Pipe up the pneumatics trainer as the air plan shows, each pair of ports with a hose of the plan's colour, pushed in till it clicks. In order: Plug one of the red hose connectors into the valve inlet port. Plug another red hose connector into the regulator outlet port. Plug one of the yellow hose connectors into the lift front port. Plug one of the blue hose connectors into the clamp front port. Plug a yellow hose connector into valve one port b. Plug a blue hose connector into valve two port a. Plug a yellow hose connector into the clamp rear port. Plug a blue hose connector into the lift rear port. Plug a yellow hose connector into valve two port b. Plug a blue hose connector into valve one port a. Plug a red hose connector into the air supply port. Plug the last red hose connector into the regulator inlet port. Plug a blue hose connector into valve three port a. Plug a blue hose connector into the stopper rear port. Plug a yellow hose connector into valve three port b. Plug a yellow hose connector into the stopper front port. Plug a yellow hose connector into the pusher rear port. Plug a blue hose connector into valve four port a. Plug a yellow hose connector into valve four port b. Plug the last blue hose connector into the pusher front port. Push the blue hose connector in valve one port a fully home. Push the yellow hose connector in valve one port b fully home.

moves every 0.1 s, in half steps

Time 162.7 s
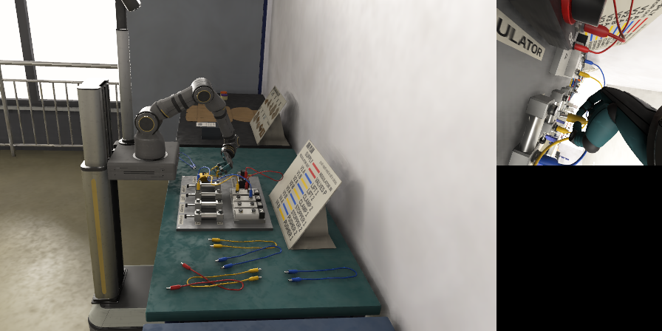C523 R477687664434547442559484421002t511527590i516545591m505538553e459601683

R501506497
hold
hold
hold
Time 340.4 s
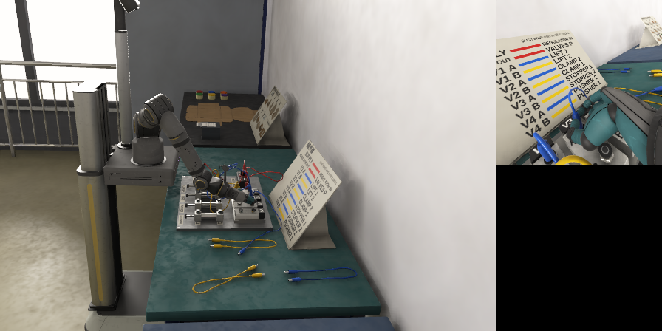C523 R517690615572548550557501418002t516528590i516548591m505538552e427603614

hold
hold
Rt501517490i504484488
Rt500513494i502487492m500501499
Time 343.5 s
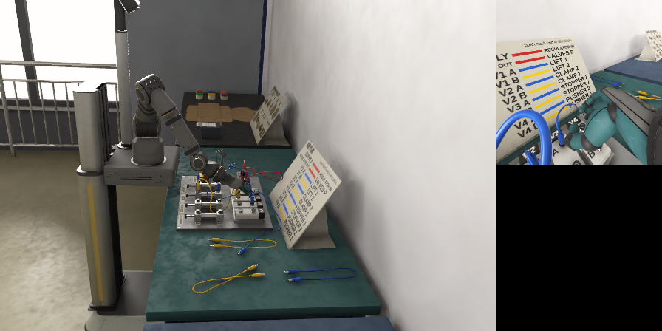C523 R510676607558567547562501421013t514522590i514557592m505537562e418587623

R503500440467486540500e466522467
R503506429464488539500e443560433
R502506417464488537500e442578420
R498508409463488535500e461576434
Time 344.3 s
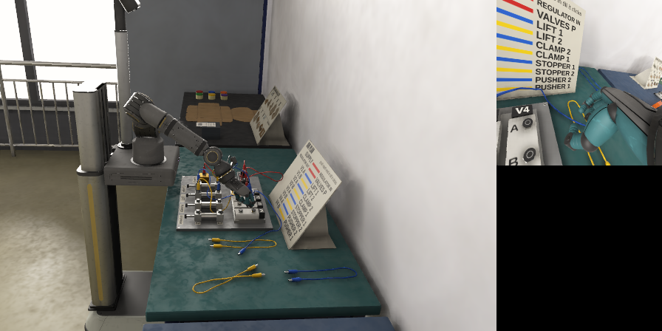C523 R509680583519596521572501431013t514522590i514557592m505537562e412602609

R499530411460486534500
R500534413460486534500
R500536418459486532500
R501536421459486532500
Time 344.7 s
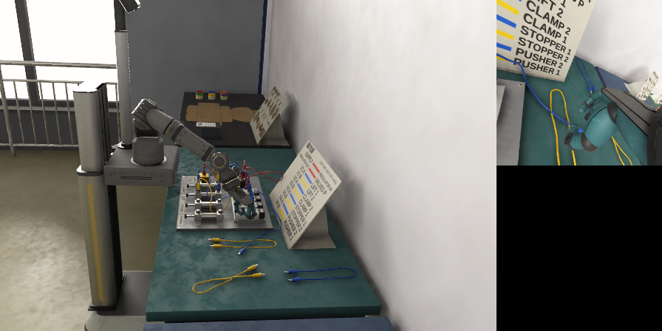C523 R508686569500600502577501437013t514522590i514557592m505537562e419607608

R502538428457488531500
R500538435456488530500
R502538445456486530500
R501534456459486526500
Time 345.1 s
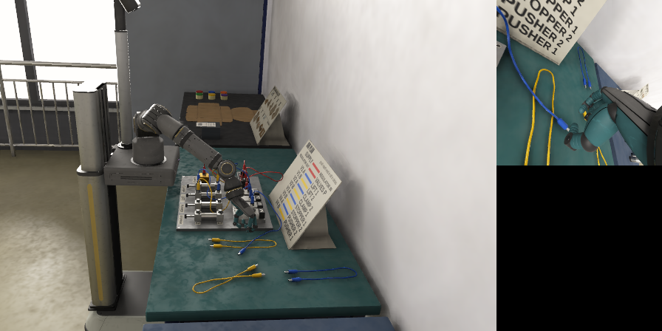C523 R508691557485597479581500442013t514522590i514557592m505537562e428612609

R501534467463488525500
R501530478467490520500
R503526486474492515500
R501518493482494510500
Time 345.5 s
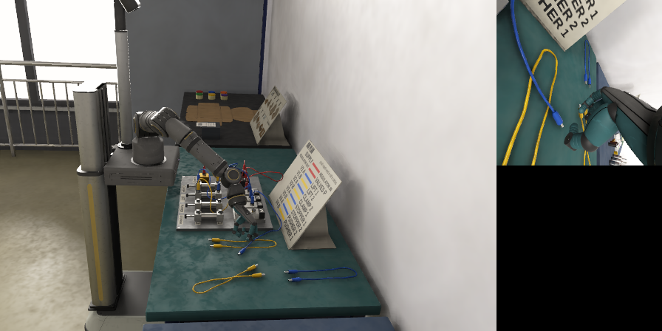C523 R507696552475589461585500447013t514522590i514557592m505537562e434615611

hold
R500504500
hold
hold
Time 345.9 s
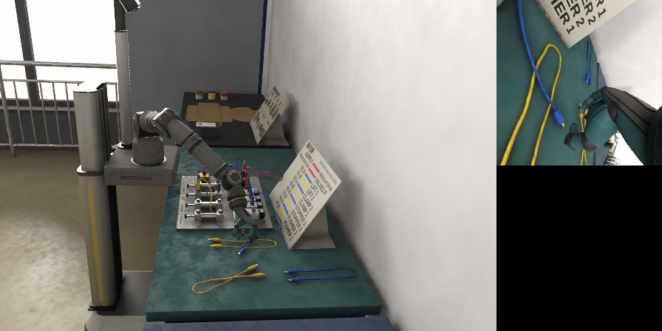C523 R507698551474587457585500448013t514521590i514557592m505537562e435615612

hold
R504516498500490500500
R506530498502482499500
R507542495502476499500
R504546494502476499500
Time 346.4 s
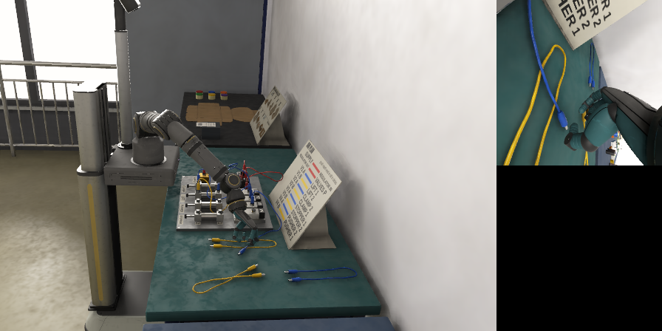C523 R508701551477587456589500454013t514522590i514557592m505537562e435617611

R502544495
R499542494
R500530496
R499518498500498500500
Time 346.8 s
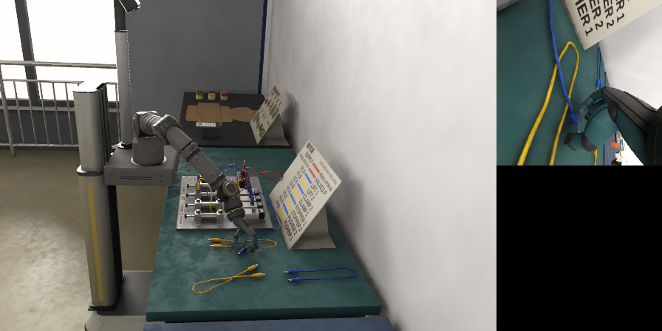C523 R508708550480587455592500460013t514522590i514557592m505537562e435622610

hold
hold
hold
Rt500505500i500495500
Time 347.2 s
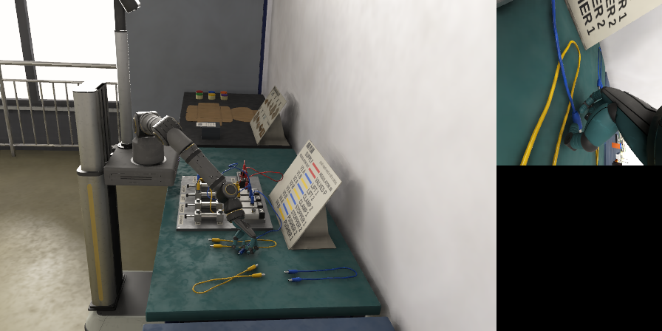C523 R508708550481587455592500461013t514522590i514558592m505537562e435622610

hold
hold
Ri500495500
Ri500495500
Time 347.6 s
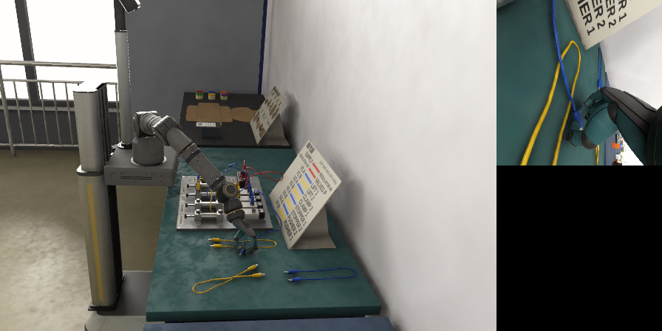C523 R508708550481587455592500461006t514526590i515552591m505537562e435622610

Rt500501500
Rt500502500i500495500
Rt500503500i500495500
Rt500499500i500499500
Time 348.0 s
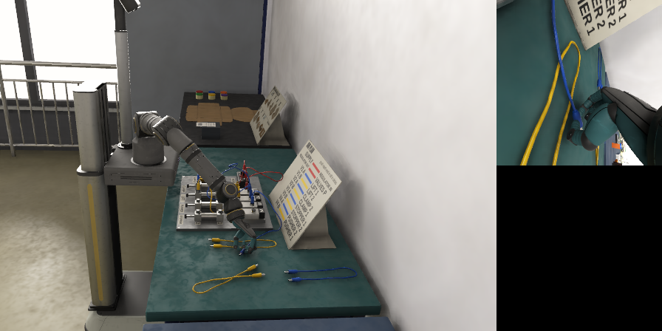C523 R508708550481587455592500461003t514527591i515548592m505537562e435622610

Rt501506496i501494496m500500499
Rt502513492i503488492m500500497
Rt503518489i504484489
Rm500500497
Rt503519489i504483489m500500497
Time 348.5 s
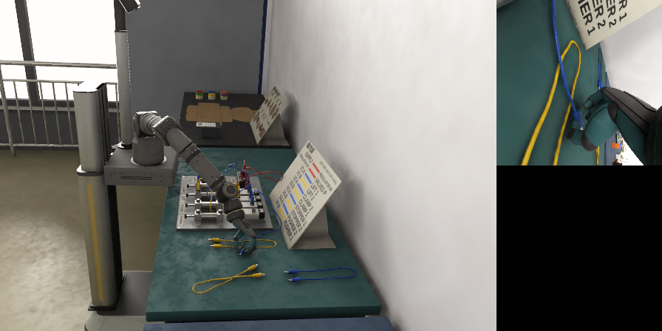C523 R508708550481587455592500461002t514528590i515548591m505537559e435622610

hold
Rm500500497
hold
R499492503504502498500
R497472508511506495500m500500498
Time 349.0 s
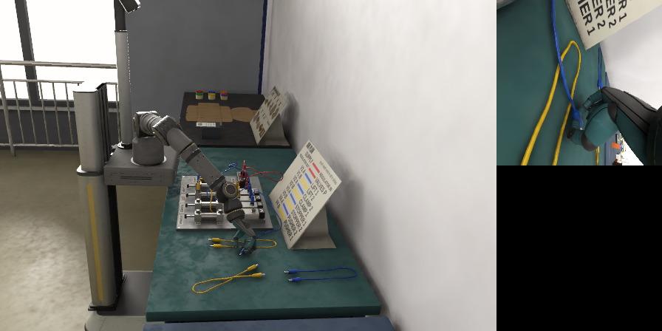C523 R508708550481587455592500461002t514528590i515548591m506537556e435622610

R495456513520510491500
R492446517530516485500t502515491i503486491m500500498e460468489
R486448523538520482500t501511494i502490494m500501498
R484452529541522478500t501509496i502492496
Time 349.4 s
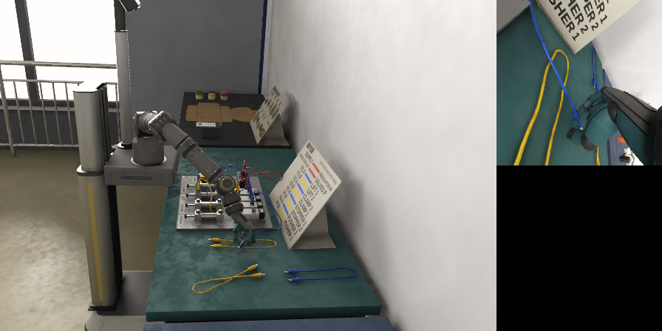C523 R507703552483592465590500456002t515528590i516547591m506537554e430617609

R481452536542522476500t501511494i501490494
R479456542541522474500t501513493i501489493
R475458550543522473500t502514492i499487491
R474460552542522471500t503515492i497487491
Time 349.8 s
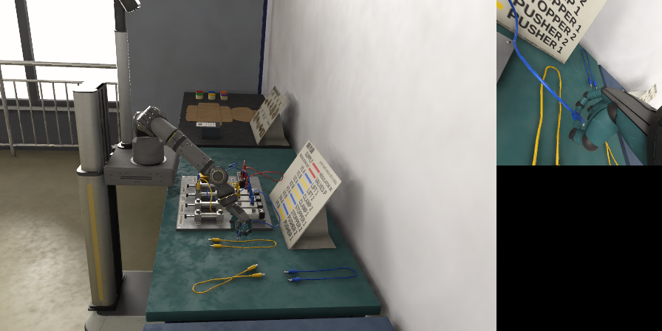C523 R504695559494599491583500444000t512530589i519547591m506538552e421612607

R472462556542522471500t505516491i500484489
R471464560539522470500t505517491i502484488
R470468563539524468500
R469472565538524466500
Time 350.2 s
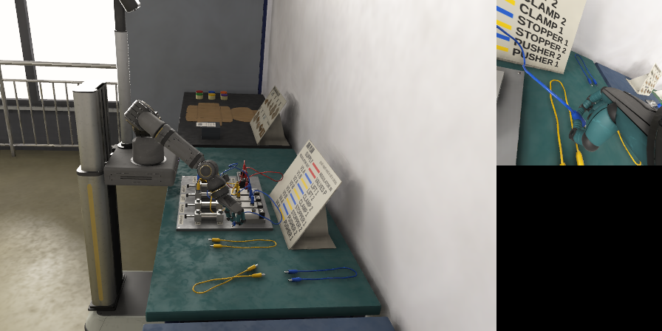C523 R500689569510599511576500435000t513530589i516547591m506538552e411607607

R467476566538524466500
R467478566535522465500
R467482566534522464500
R467484566534522462500
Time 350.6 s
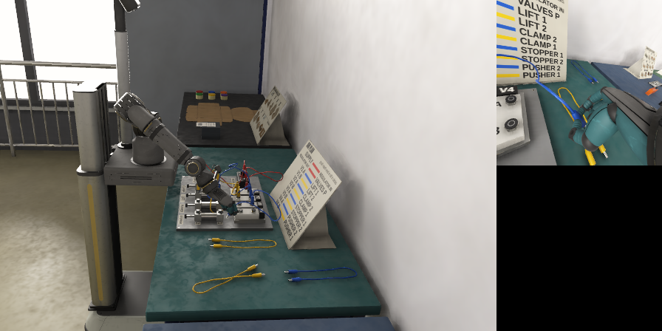C523 R496686579530591527567500426000t513530589i516547591m506538552e402601609

R469490565532522463500e487450536
R471492565532522463500e497456534
R472498562529522461500t505515492i503485490e497470523
R472500556528522460500t504511495i502489493e489488511
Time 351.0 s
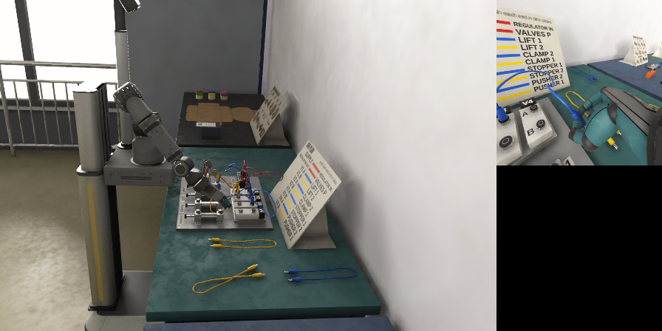C523 R492684589552578536558500418000t513530589i516547591m506538552e400594615

R474504550528524458500t504506498i501493496e481506497
R476508545525524457500e476524484
R480512539523522458500i501492495
R484516533520520461500
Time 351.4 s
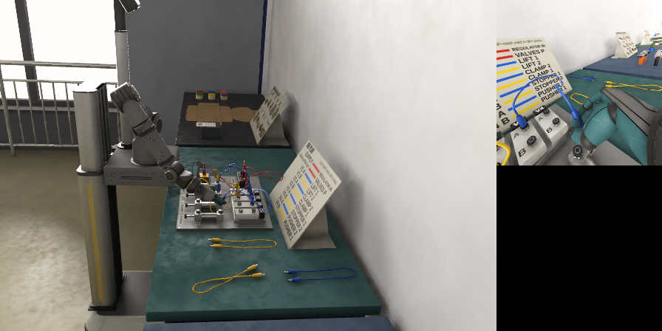C523 R489684597572558538547500412002t516528590i515547591m506538552e397596614

R488520527518518466500
R490526522514514472500
R494526518509510481500
hold
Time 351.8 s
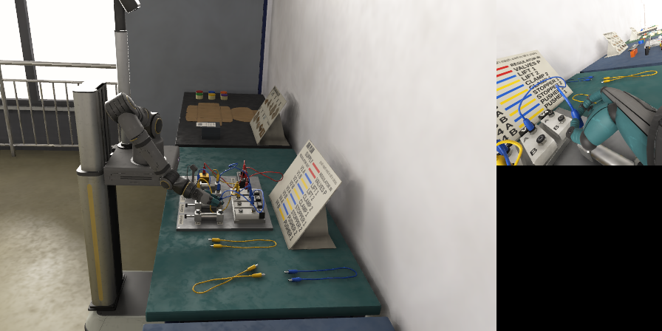C523 R487687600583543536539500408002t517528590i516547591m506538552e394604609

R501510506502502495500
hold
hold
hold
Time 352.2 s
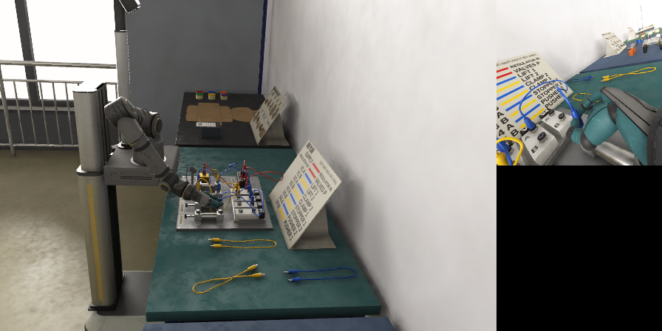C523 R487688601584540535539500408002t517528590i516547591m506538552e394606608

R502500499496506495500
R502502499494510492500
R500502500491514489500
R499504498491514489500
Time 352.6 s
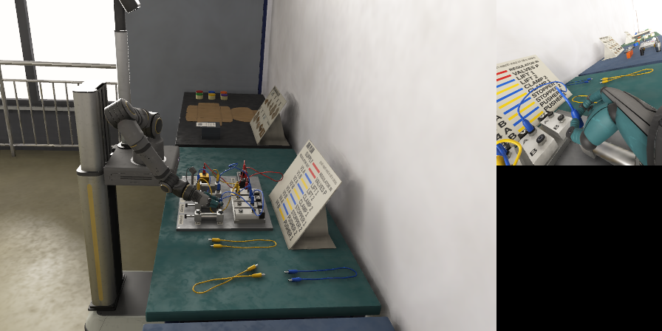C523 R487688601587538531535497406002t517528590i516547591m506538552e394608607

R499504498492512491500
R499508498494510492500e495530489
hold
R500504500498504496500
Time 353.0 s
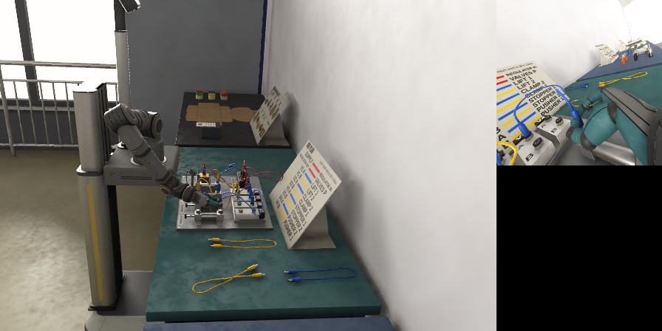C523 R487689600590535525529492405002t517528590i516547591m506538552e394612605

Rt500508496
hold
hold
R503500501
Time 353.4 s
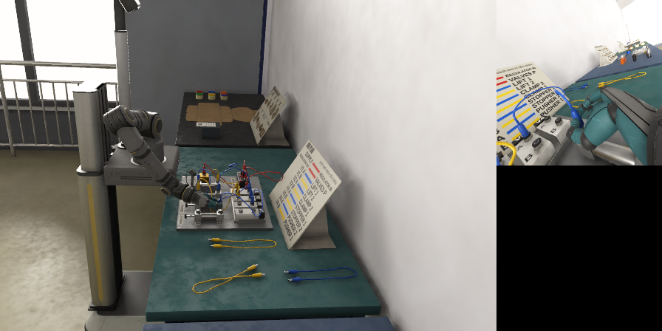C523 R487689600591534524528491405002t516528590i516547591m506538552e394613605

hold
R503502503
R503502503
R503504503
R503506501
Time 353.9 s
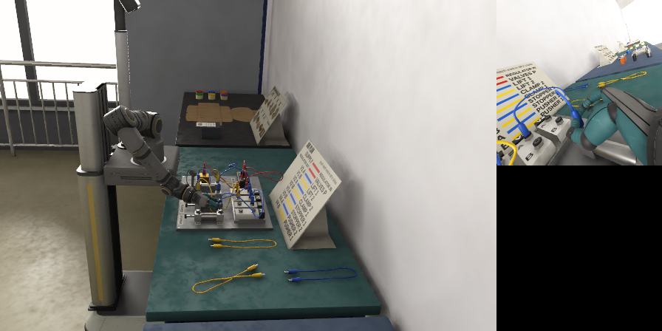C523 R487689601591534524528491405002t516528590i516547591m506538552e394613605

R503506501
R503506501
R503506501
R503506501
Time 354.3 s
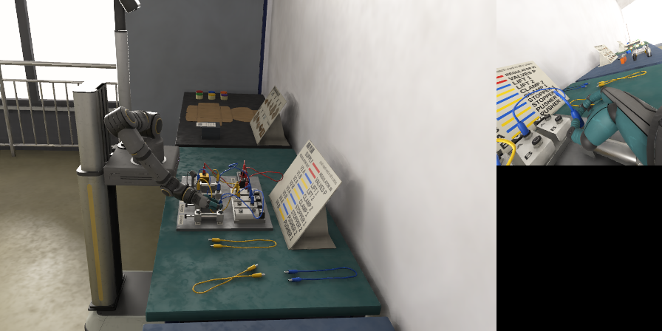C523 R487690601591534524528491405001t516529590i516547591m506538552e395614604

R501506502
Ri501491494
Rt500510496i501489493
Rt501512494i502488491
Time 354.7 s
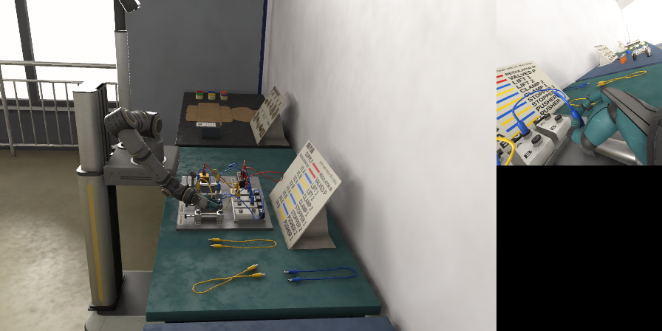C523 R487691601591534524528491405001t516529590i517547591m506538552e395615604

Rt501514493i502486490
Rt501516492i502485489
R500500500t502517491i504483488
R500500500
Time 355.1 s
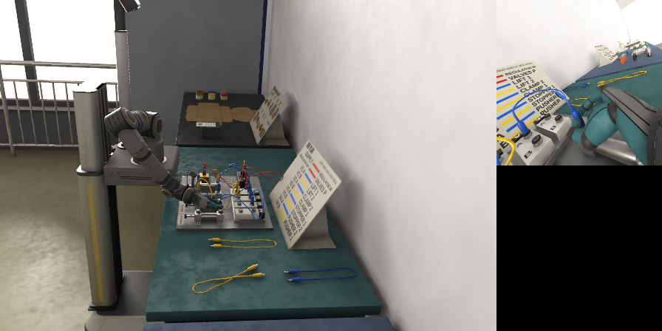C523 R487691601591534524528491405001t515529590i516547591m506538552e395615604

hold
Ri504483487
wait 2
R501504502
R501510502t502518490i504482486
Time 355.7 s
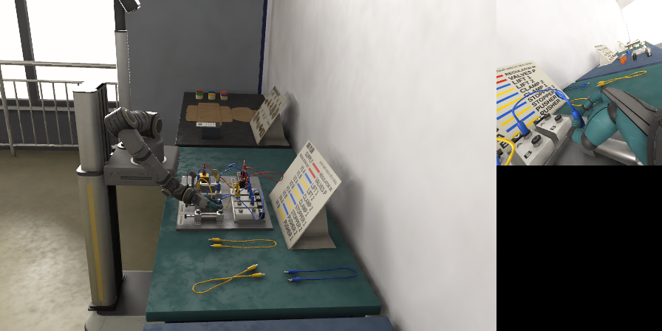C523 R487691601591534524528491405000t515529590i516547591m506538552e395615604

R501514502
R502516499
R500518500
R500520500
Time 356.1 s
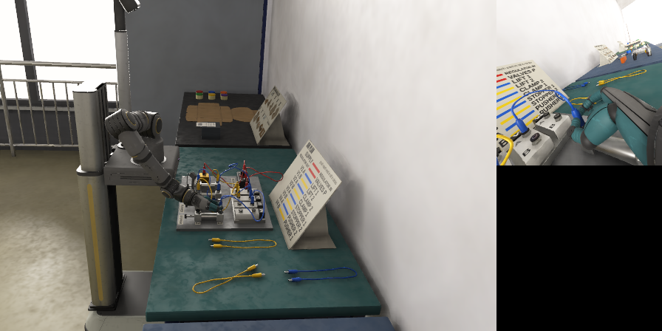C523 R487692601591534524528491405000t516530589i516547591m506538552e395616604

hold
hold
hold
hold
hold
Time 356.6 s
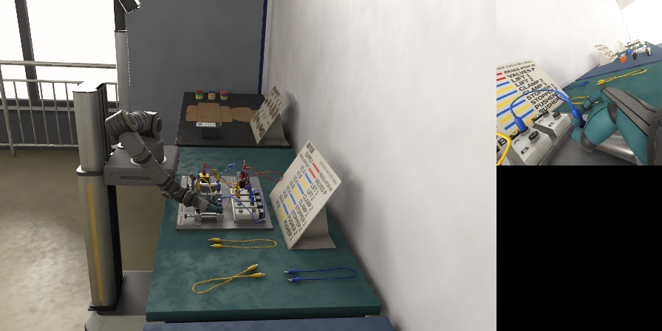C523 R487693601591534524529491405000t517530589i516547591m506538552e396617603

R501504502
R501502502
R501498502
R501496502
R501494502
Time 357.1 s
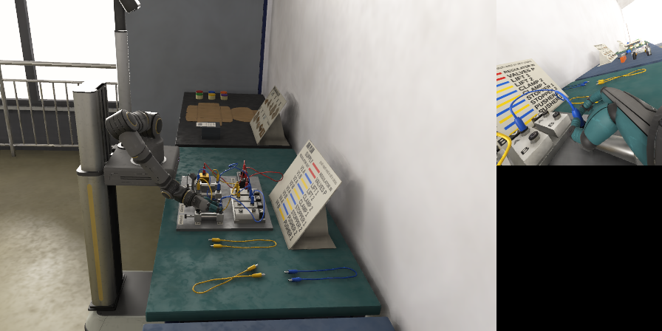C523 R487693601591535524528491405000t516530589i516547591m506538552e396616603

hold
hold
hold
Rt501513493i503485489
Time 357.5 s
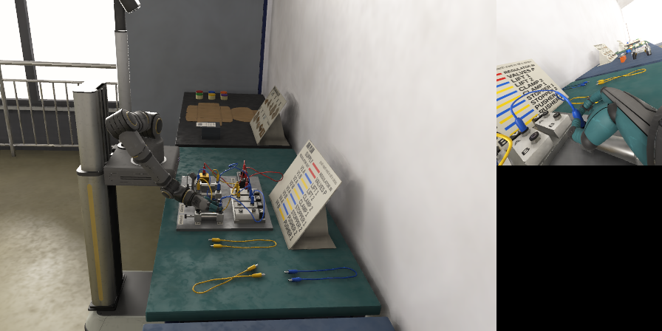C523 R487693601591534524528492404000t515530590i516547591m506538552e396616604

Rt500505498i501494497
R500500500t500499500i500501500
hold
Rt501498500i500501500
Rt501498500i500502500
R503500501t500494500i499506500m500500502
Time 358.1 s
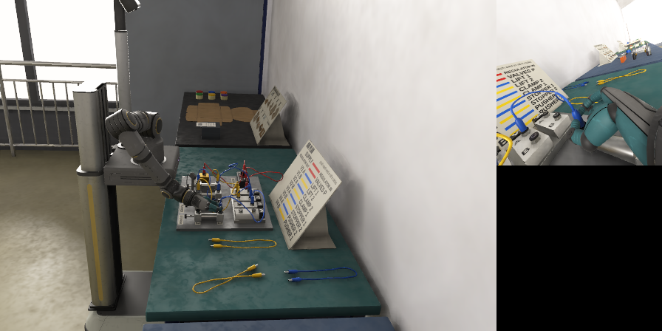C523 R487693601591534524528491405004t515527590i515550592m506538552e396616604

Rt499492501i499509499m500499505
Rt499495501i499506500m500498506
Rt499498500m500499506
Rm500500505
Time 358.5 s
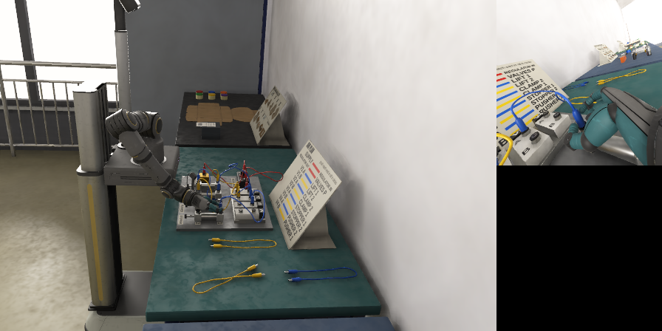C523 R487693601591534524528491405013t515521591i514558592m506536558e396616604

hold
hold
Rm500500501
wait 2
R482482494
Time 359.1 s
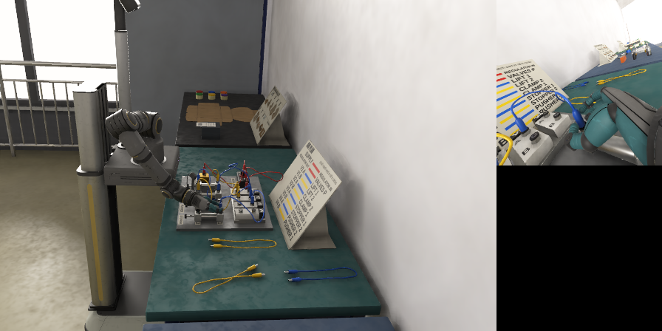C523 R487693601591534524528491405013t514521590i514558592m506536562e396616604

R466460491
R453432487500494500500e454422539
R456418488501488502500e453408553
R469428494499474503500
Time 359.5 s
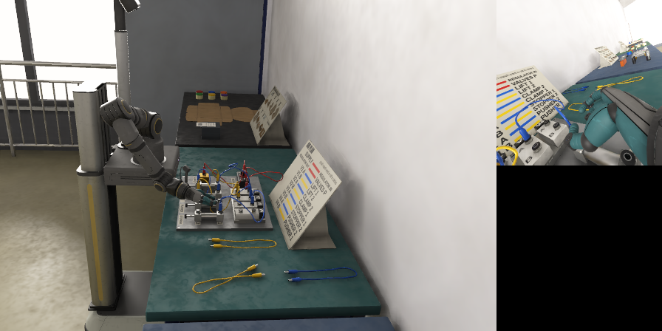C523 R481683599590535527532491405013t514521590i514558592m506536562e390607608

R487448499498462505500
R498466505499454507500
R504476509499450507500
R506480515499448509500
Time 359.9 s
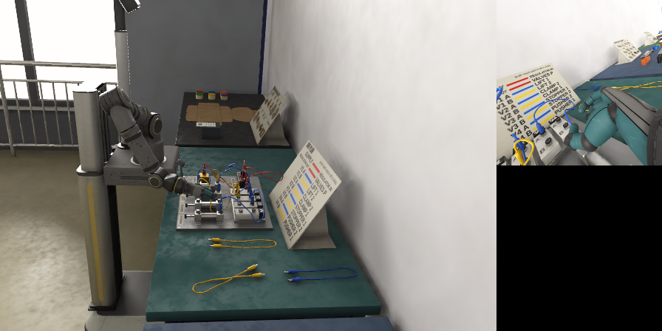C523 R479677600580537547553492415013t514521590i514558592m506536562e389598613

R507480521497448508500
R509480527497446508500
R511478532497448508500
R511478537497446508500
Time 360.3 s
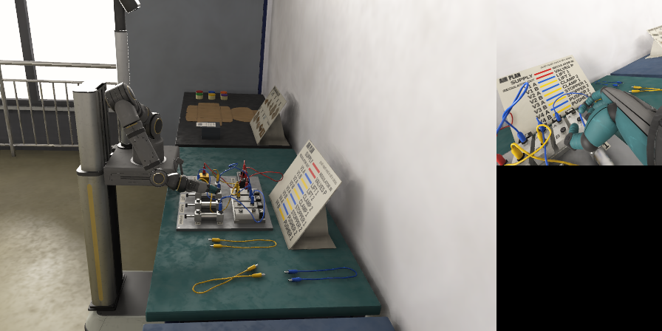C523 R480674605563541566574493433013t514521590i514558592m506536562e393595615

R513478540497448508500
R514478542496448506500
R515478546495448504500
R514478548495446504500
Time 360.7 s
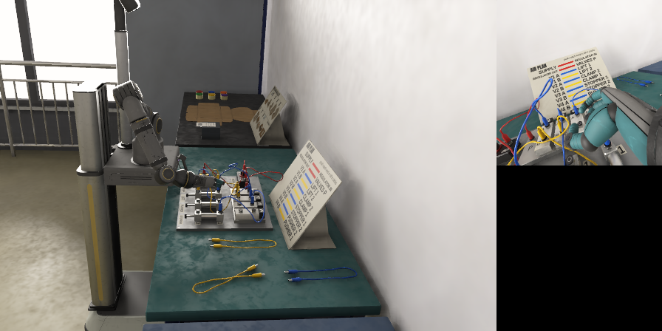C523 R481671612541545579590494456013t514521590i514558592m506536562e400593615

R515478550495446504500
R515478550493446505500
R515480550493448505500
R515480550493448505500
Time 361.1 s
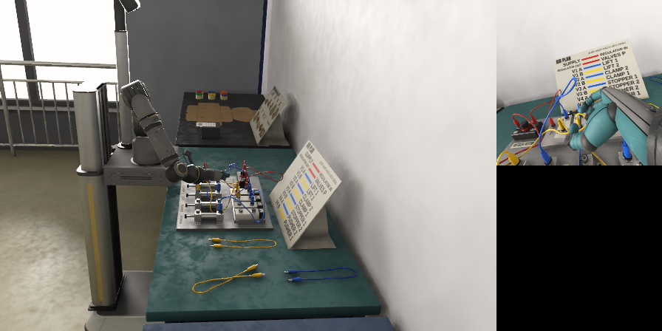C523 R483668620516548586599496484013t514521590i514558592m506536562e406592616

R516482552494448502500
R516482552494448502500
R516482552494448502500
R515482550492448501500
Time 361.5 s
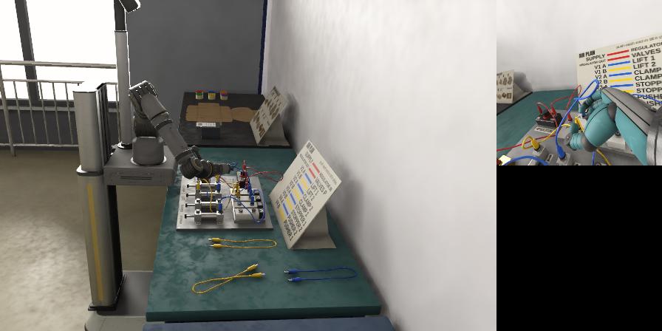C523 R484665628492551586599497511013t514521590i514558592m506536562e413593616

R514484548492448501500
R513486547494448501500
R514486542494448501500
R513488540493448499500
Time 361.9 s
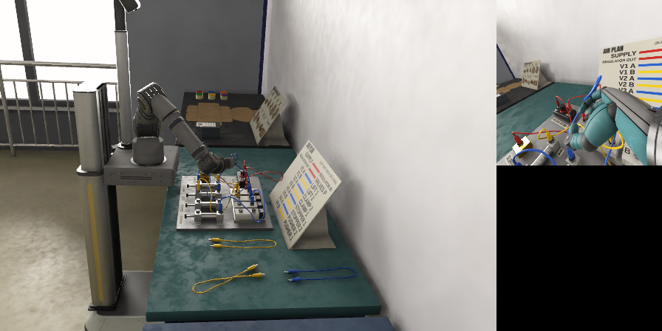C523 R485663635469554578592498538013t514521590i514558592m506536562e420594617

R511488537493448499500
R510490533493448499500
R510492528493448499500
R508494523495452498500
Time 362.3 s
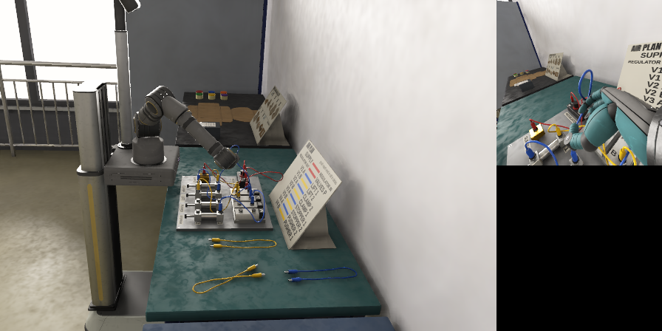C523 R486661639449557564578499562013t514521590i514558592m506536562e428597618

R507496517495456498500
R505496513495462498500
R503498507497470497500
R502498506497480499500
